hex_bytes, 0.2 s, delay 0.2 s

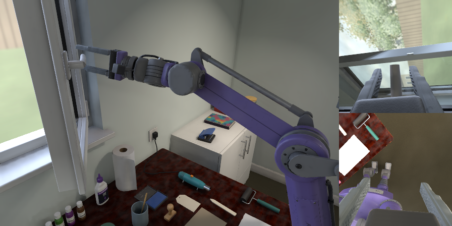R 677 307 773, 0 100 0, 99 0 12, 80. L -263 128 679, -97 -15 18, -16 99 -4, 44. Camera 1647, 1 41 91, 100 -1 0

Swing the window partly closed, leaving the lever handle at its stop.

8007FF8008008008000008037FA60E7FB8017F2011
